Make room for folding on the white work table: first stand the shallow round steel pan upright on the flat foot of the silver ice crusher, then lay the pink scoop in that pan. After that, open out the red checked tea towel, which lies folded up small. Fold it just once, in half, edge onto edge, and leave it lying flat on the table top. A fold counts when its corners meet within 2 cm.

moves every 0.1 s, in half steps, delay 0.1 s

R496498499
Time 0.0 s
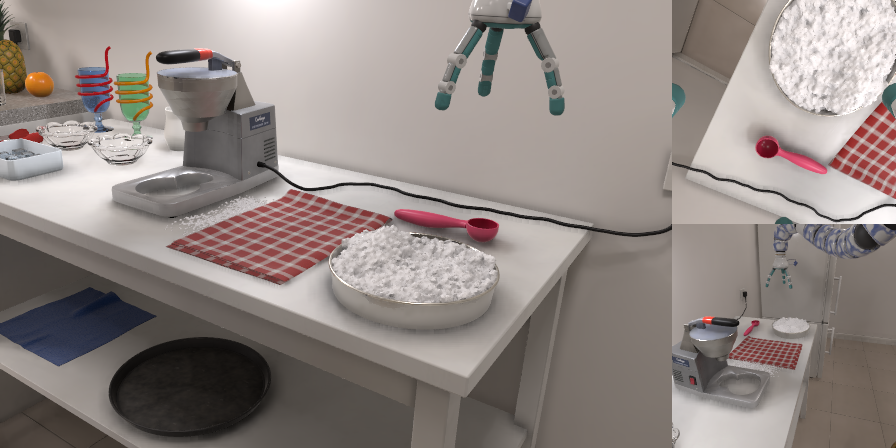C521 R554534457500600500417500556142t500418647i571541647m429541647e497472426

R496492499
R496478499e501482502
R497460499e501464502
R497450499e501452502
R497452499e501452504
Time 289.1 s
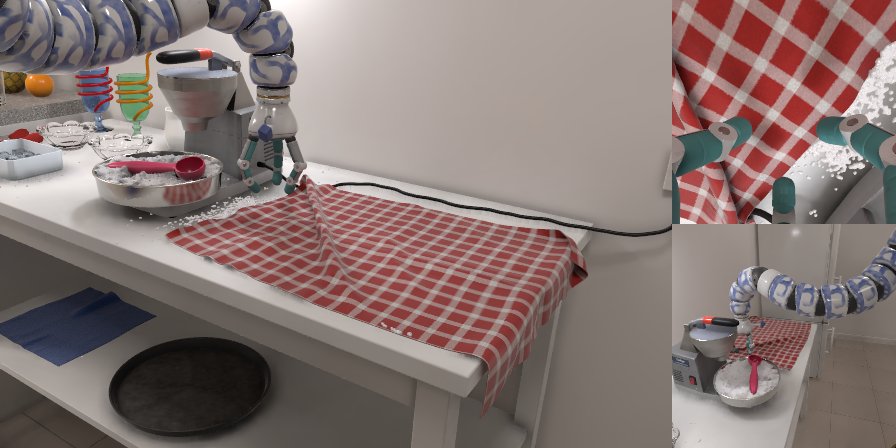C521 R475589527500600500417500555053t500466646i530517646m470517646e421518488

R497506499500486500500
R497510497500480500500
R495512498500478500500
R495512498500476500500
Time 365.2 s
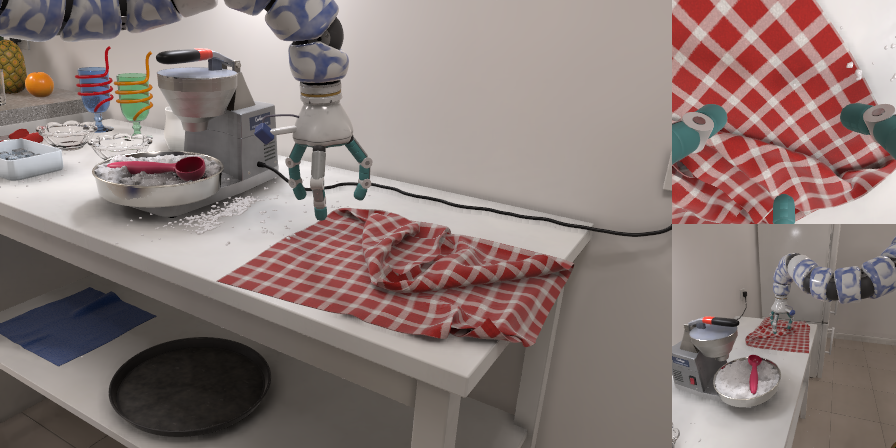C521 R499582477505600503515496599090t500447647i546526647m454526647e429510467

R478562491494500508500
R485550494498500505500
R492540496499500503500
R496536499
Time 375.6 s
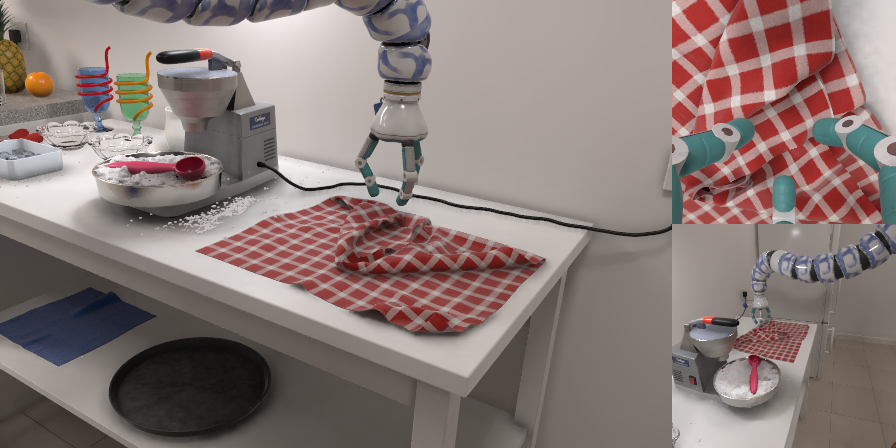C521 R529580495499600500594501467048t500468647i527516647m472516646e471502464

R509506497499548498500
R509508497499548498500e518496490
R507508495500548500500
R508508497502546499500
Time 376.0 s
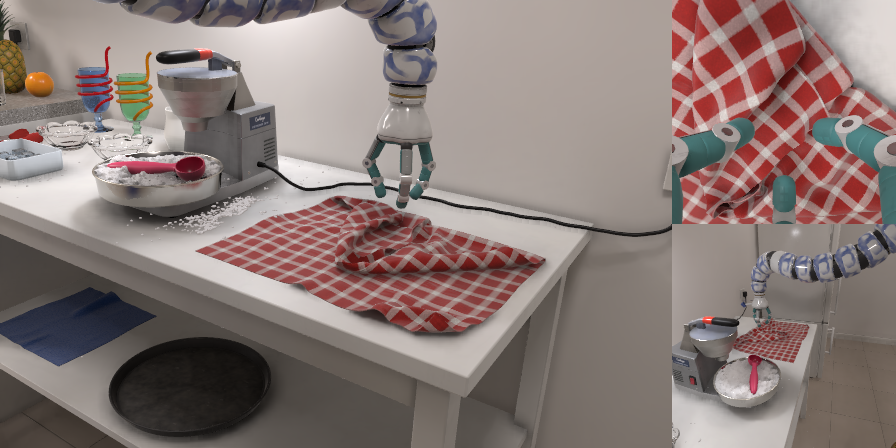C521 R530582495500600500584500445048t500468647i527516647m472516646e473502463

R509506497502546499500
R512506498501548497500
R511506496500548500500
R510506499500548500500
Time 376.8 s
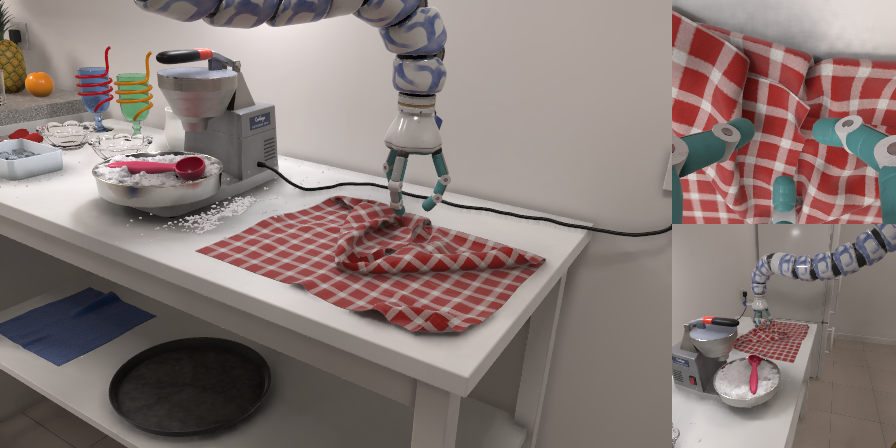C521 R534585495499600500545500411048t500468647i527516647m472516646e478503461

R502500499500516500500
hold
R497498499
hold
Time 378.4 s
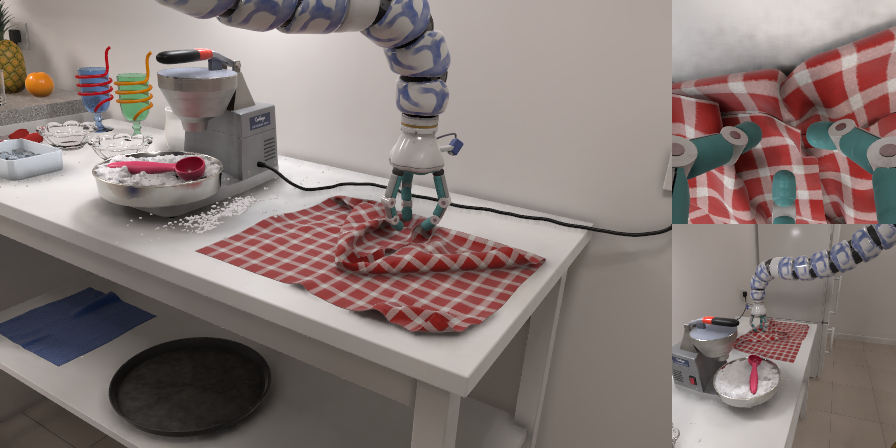C521 R535594496499600500511500401038t500473647i523514647m477514647e483504460

R500510500501500497500e509498495
Re503500497
hold
hold
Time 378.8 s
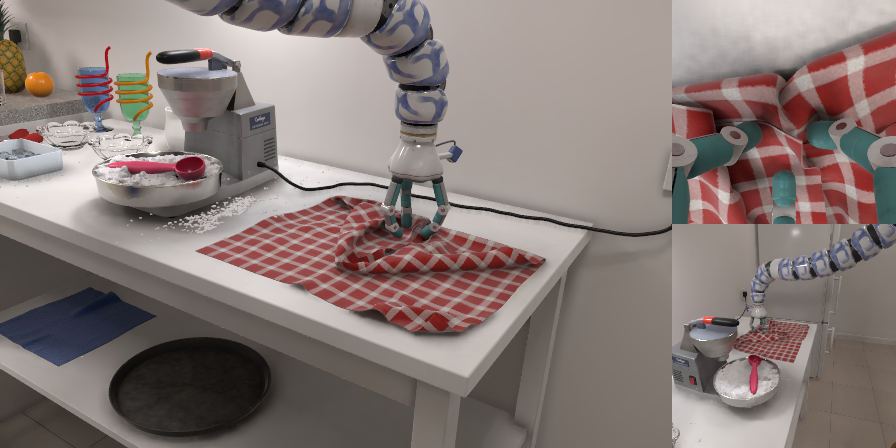C521 R536596496500600500511500401038t500473647i523514647m477514647e483504460

Rt500501500i499499500m501499500
Rt500505500i496498500m504497500
hold
Rt500505500i496498500m504498500
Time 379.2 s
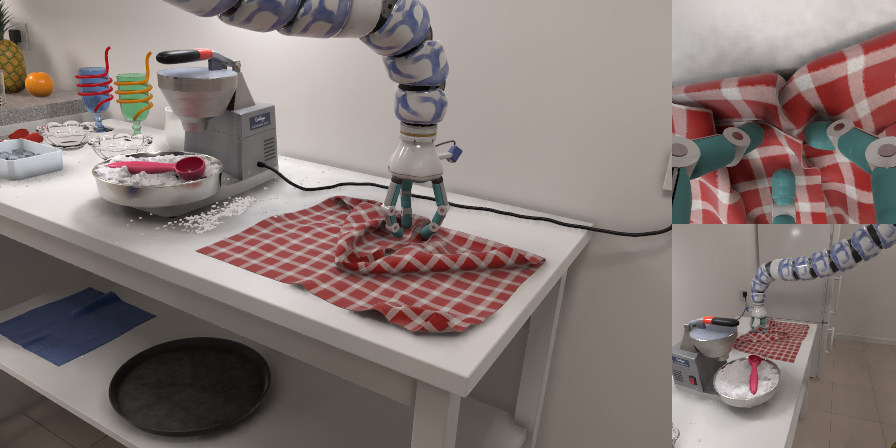C521 R536596496500600500511500401031t500477647i521512647m479512647e483504459

Rt500505500i496497500m504498500
Rt500505500i496497500m504498500
Rt500505500i496497500m504498500
Rt500505500i495498500m504498500
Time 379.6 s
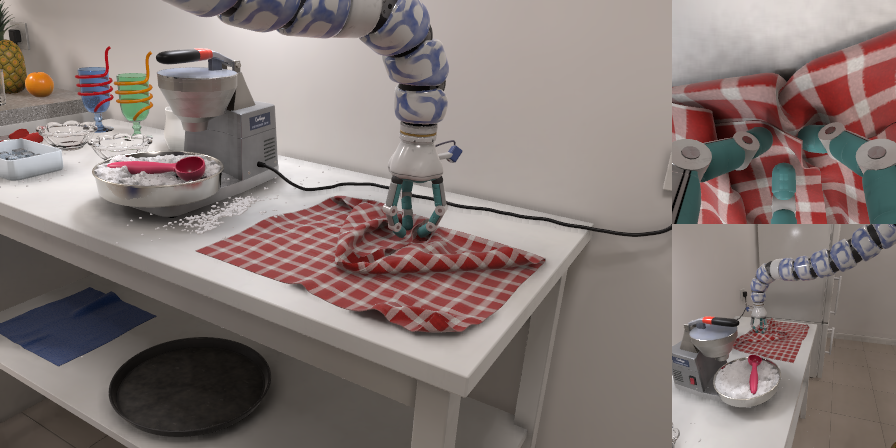C521 R536596496500600500511500401020t500483647i516509647m484509647e483504459

Rt500505500i495498500m504497500
Rt500505500i495498500m505497500
Rt500505500i495497500m505497500
Rt500505500i495497500m505497500
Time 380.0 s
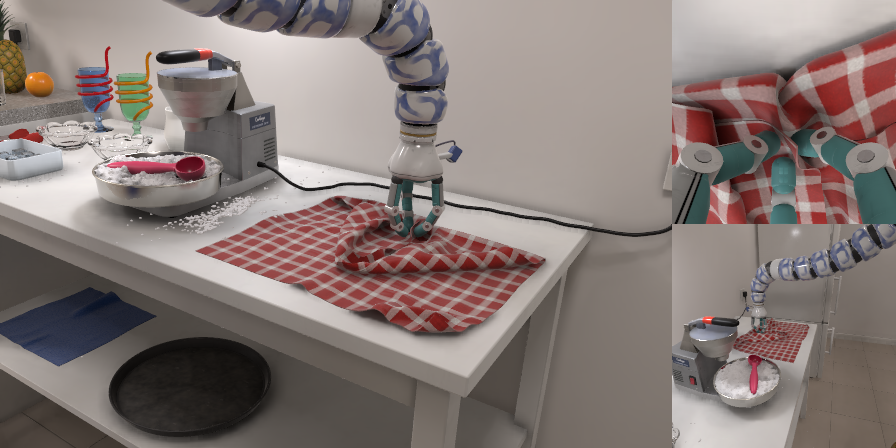C521 R536596496500600500511500401007t500490647i510506647m490506647e483504459

Rt500505500i495497500m505497500
Rt500506499i494496499m505497499
Rt500507499i493496498m506497499
Rt500507499i497497498m506497499
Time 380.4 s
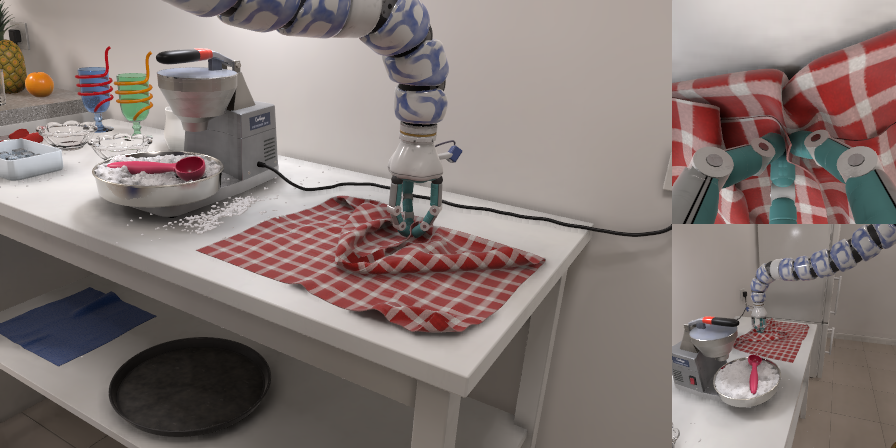C521 R536596496500600500511500401002t500493648i509506649m492503648e483504459

Rt500502499m507497499
Rt500504498i495495497m504499498
Rt500518490i478486485m520489486
Rt500529480i465479470m532482470
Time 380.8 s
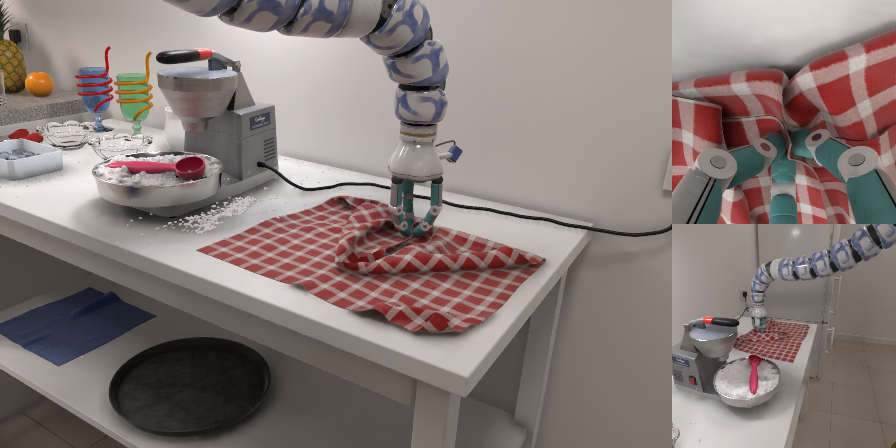C521 R536596496500600500511500401000t500494648i509507649m494503648e483504459

Rt500535472i458475457m539478458
hold
hold
R491482499501500497500
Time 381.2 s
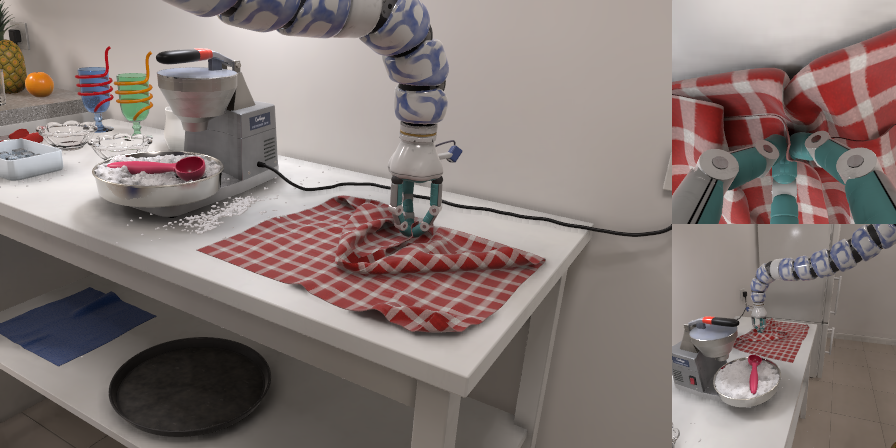C521 R536596496500600500511500401000t500495647i508507648m495504648e483504459

R487464498501500496500
R478446499500500494500
R474438498500500494500
R476442498500500494500
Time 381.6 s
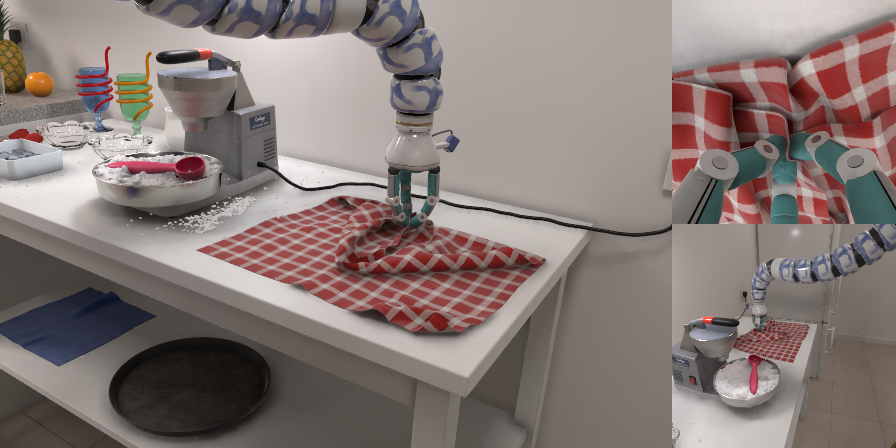C521 R533589496503600501511501401000t500495647i508507648m495504647e475506462

R480452496
R483470495499500496500
hold
hold
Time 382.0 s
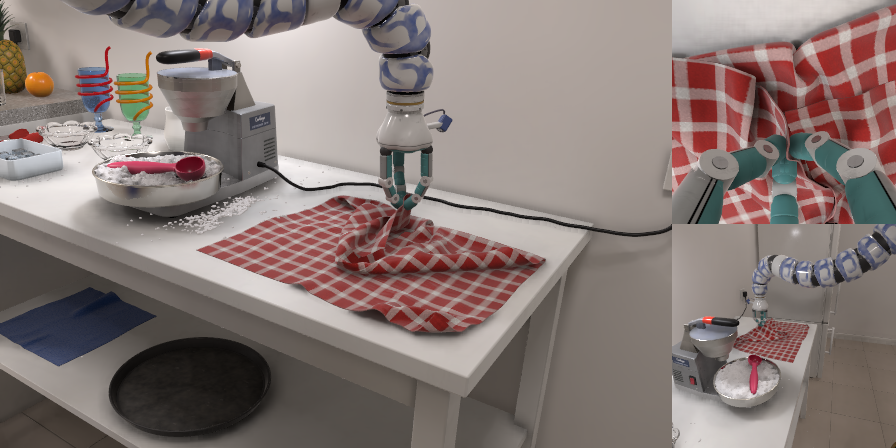C521 R531583495505600501511501401000t500495647i508507648m495503647e468507464

hold
hold
hold
hold
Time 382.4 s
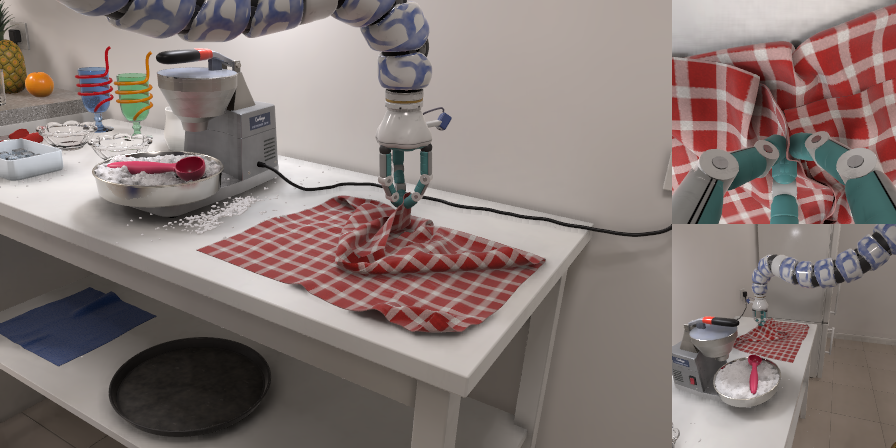C521 R531583495505600501511500401000t500495647i508507648m495503647e468507464

hold
hold
hold
hold
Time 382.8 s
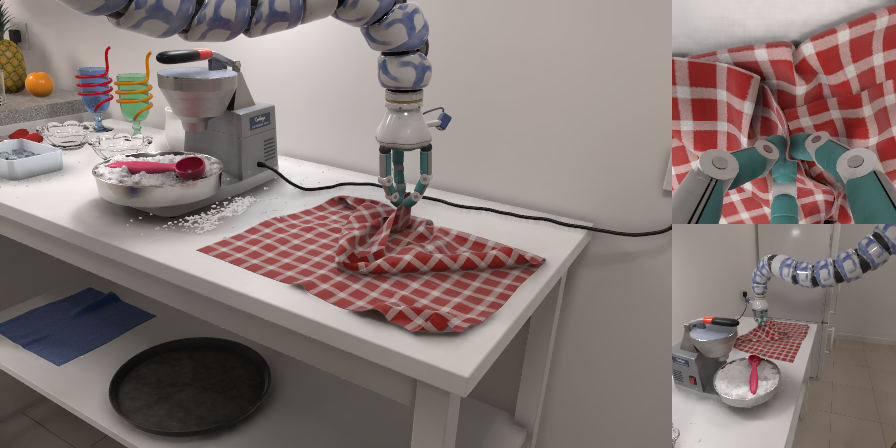C521 R531583495505600501511500401000t500495647i508507648m495503647e468507464

hold
hold
hold
hold
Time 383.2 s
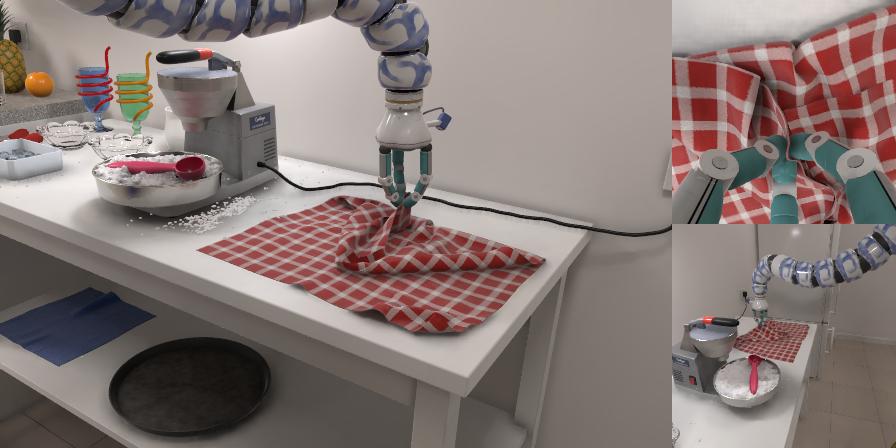C521 R531583495505600501511500401000t500495647i508507648m495503647e468507464

hold
hold
hold
hold
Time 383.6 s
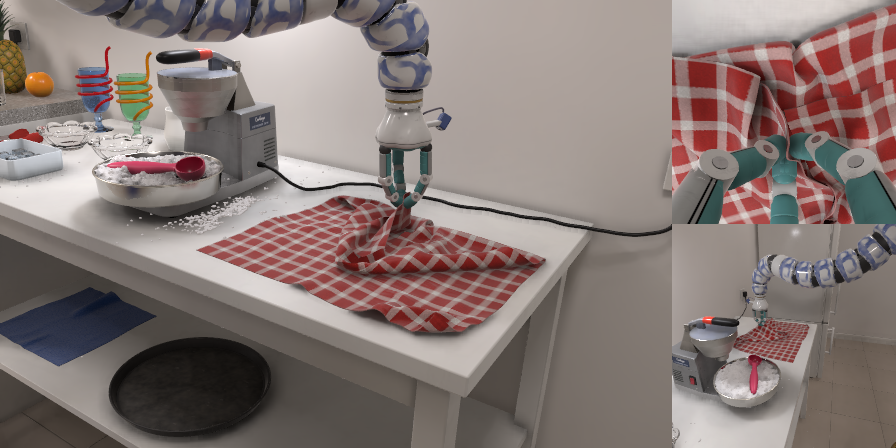C521 R531583495505600501511500401000t500495647i508507648m495503647e468507464

hold
hold
hold
hold
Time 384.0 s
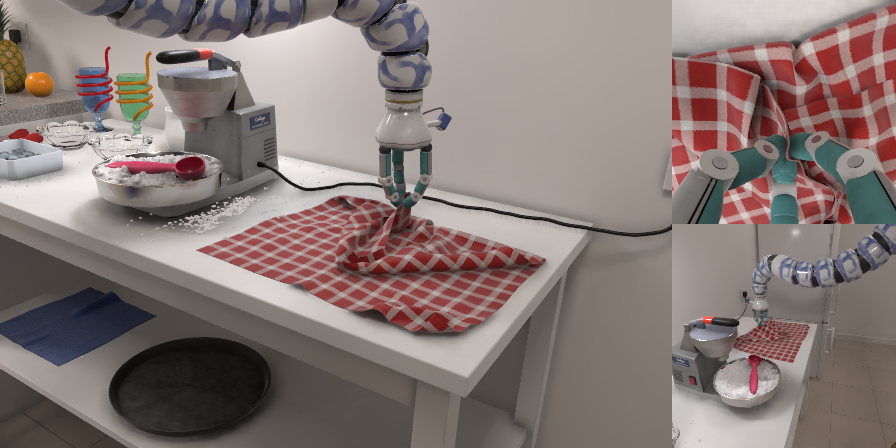C521 R531583495505600501511500401000t500495647i508507648m495503647e468507464

hold
hold
hold
hold
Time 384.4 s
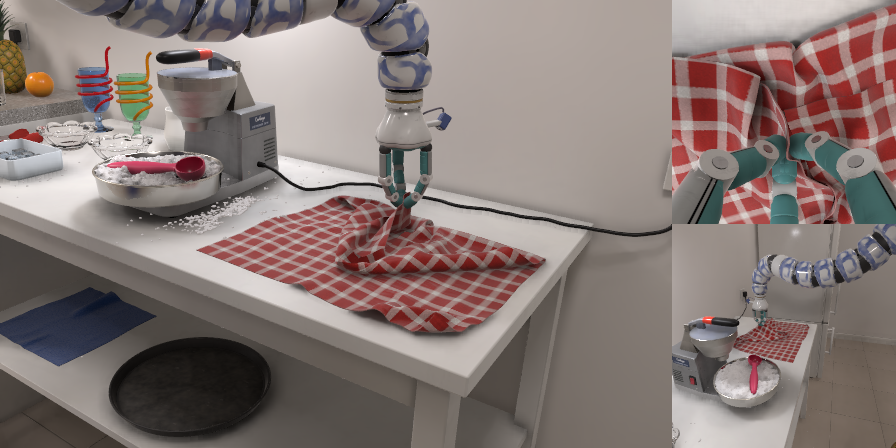C521 R531583495505600501511500401000t500495647i508507648m495503647e468507464

hold
hold
hold
hold
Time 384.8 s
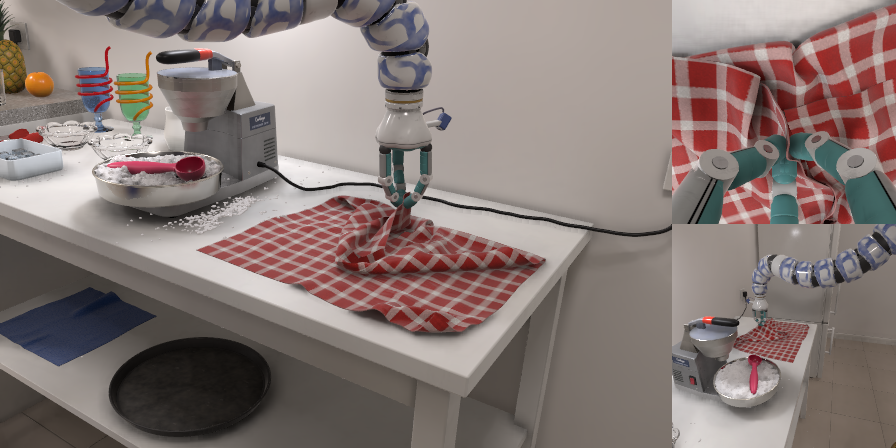C521 R531583495505600501511500401000t500495647i508507648m495503647e468507464

hold
hold
hold
hold
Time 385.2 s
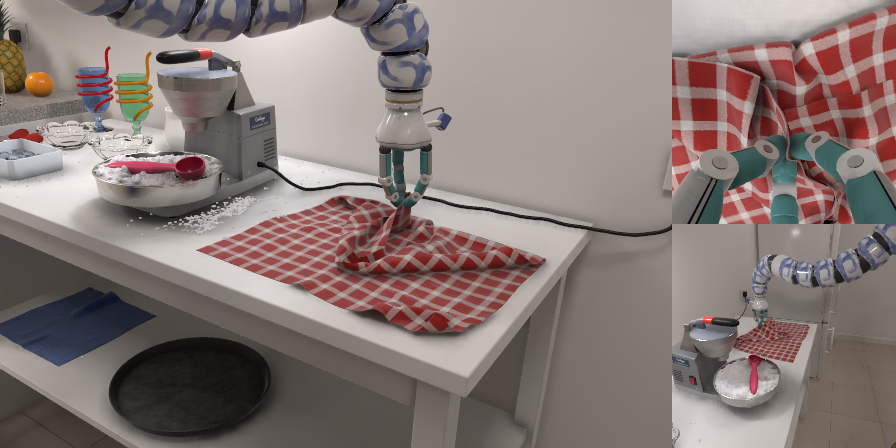C521 R531583495505600501511500401000t500495647i508507648m495503647e468507464

hold
hold
hold
hold
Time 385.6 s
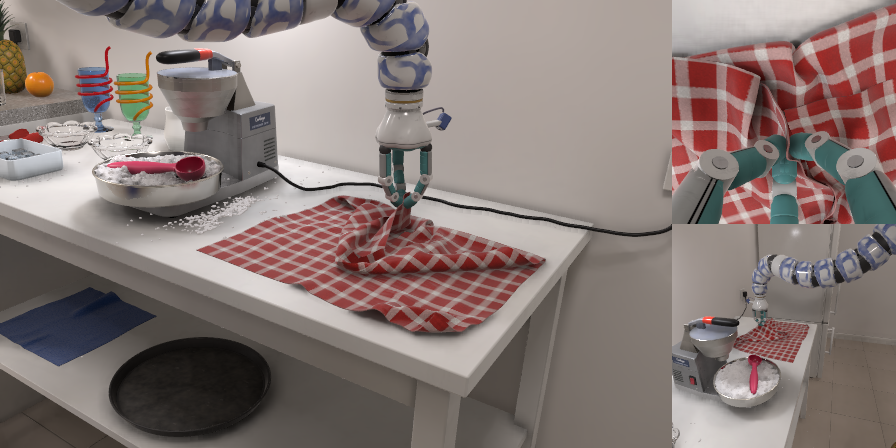C521 R531583495505600501511500401000t500495647i508507648m495503647e468507464

hold
hold
hold
hold
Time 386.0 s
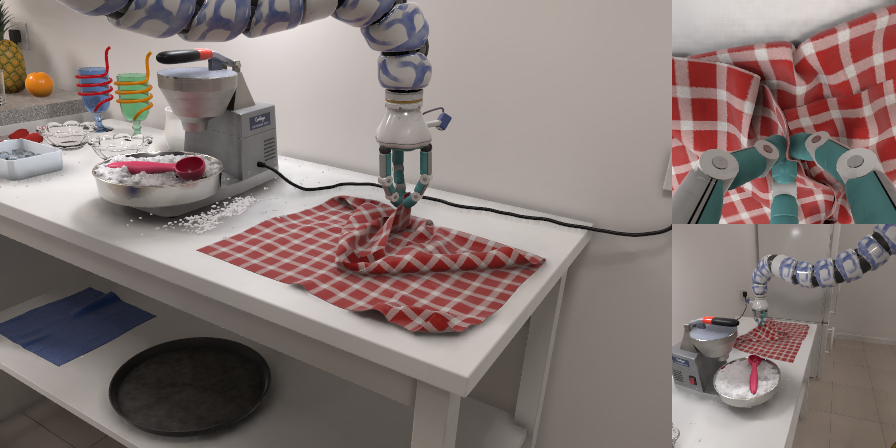C521 R531583495505600501511500401000t500495647i508507648m495503647e468507464

hold
hold
hold
hold
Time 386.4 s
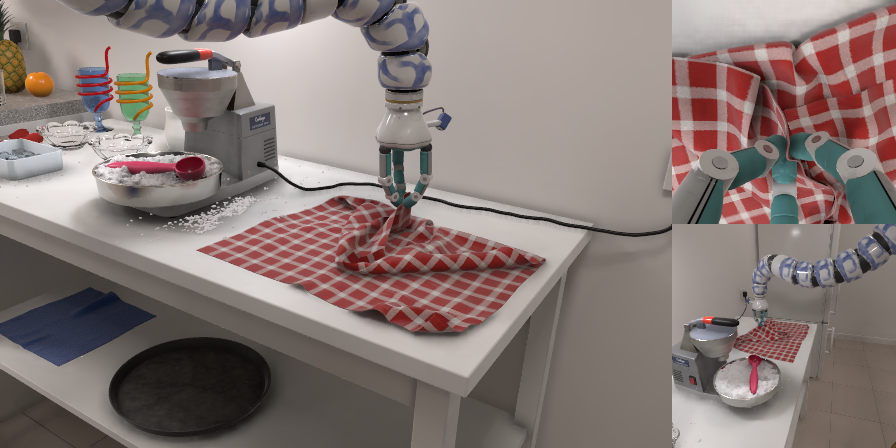C521 R531583495505600501511500401000t500495647i508507648m495503647e468507464

hold
hold
hold
hold
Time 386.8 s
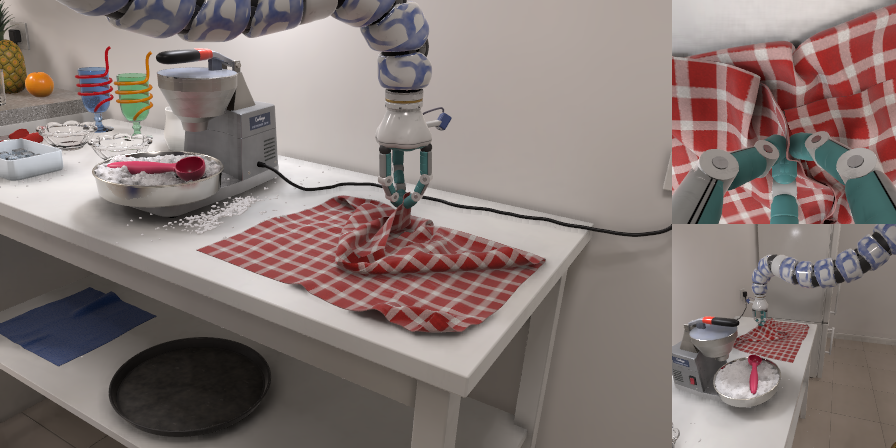C521 R531583495505600501511500401000t500495647i508507648m495503647e468507464

hold
hold
hold
hold
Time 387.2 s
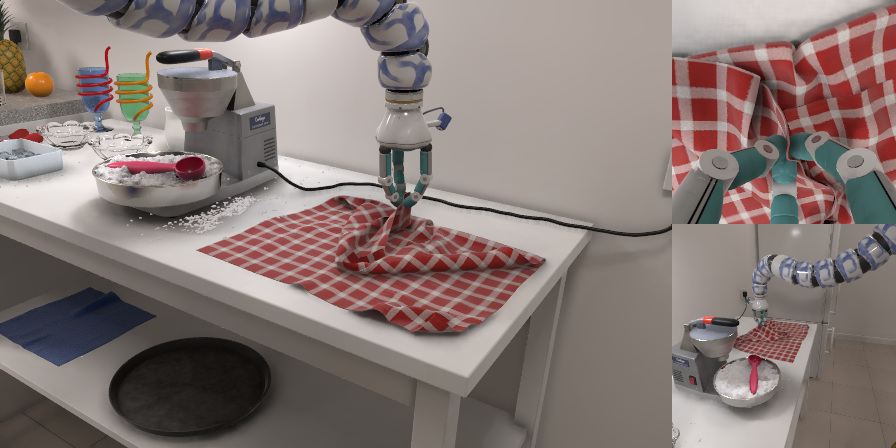C521 R531583495505600501511500401000t500495647i508507648m495503647e468507464

hold
hold
hold
hold
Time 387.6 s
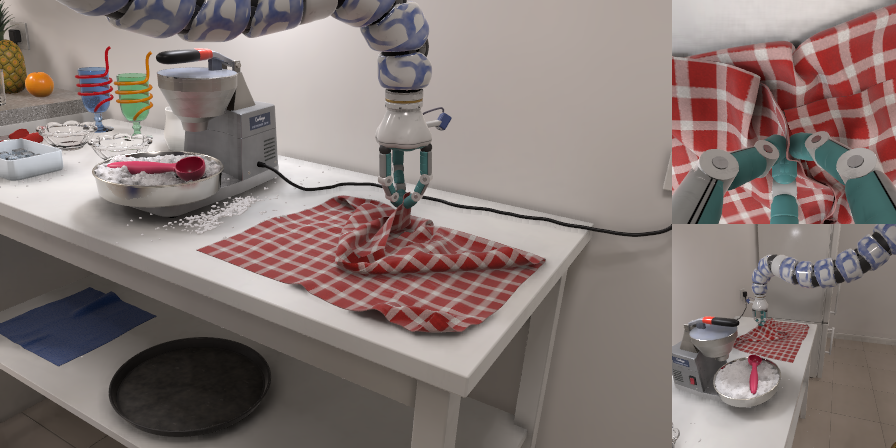C521 R531583495505600501511500401000t500495647i508507648m495503647e468507464

hold
hold
hold
hold
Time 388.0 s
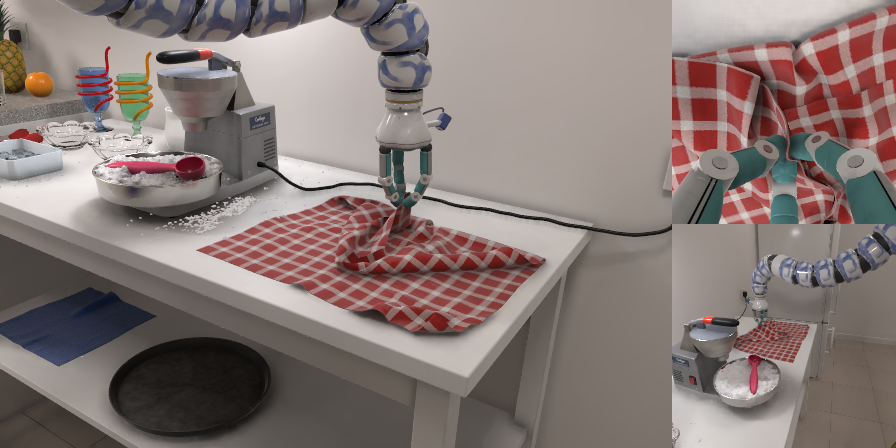C521 R531583495505600501511500401000t500495647i508507648m495504647e468507464

hold
hold
hold
hold
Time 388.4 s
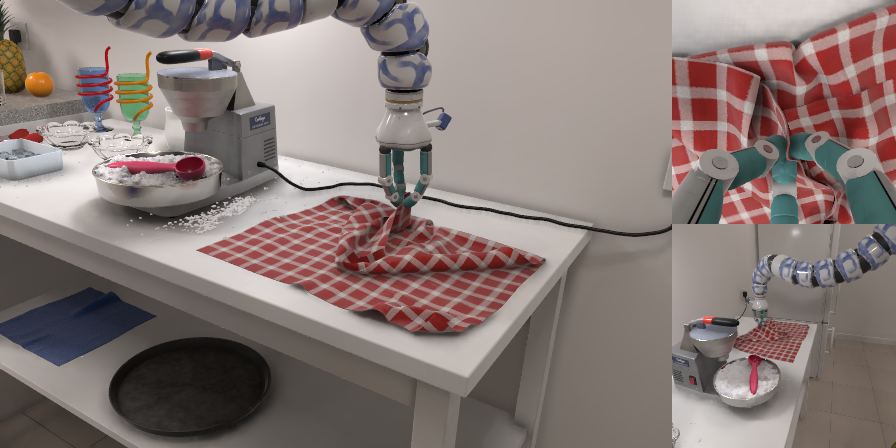C521 R531583495505600501511500401000t500495647i508507648m495504647e468507464

hold
hold
hold
hold
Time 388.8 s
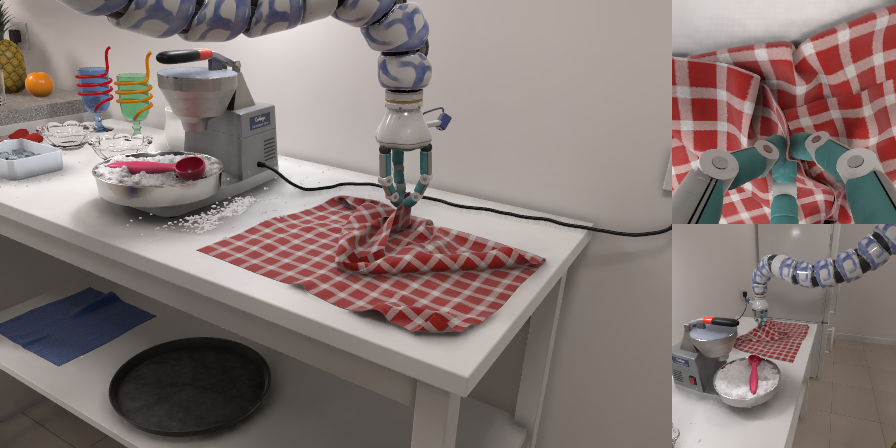C521 R531583495505600501511500401000t500495647i508507648m495504647e468507464

hold
hold
hold
hold
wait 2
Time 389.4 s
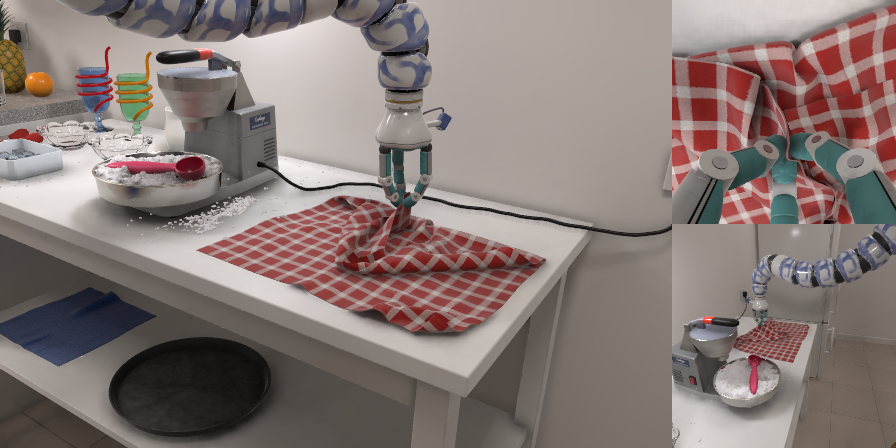C521 R531583495505600501511500401000t500495647i508507648m495503647e468507464

hold
hold
hold
hold
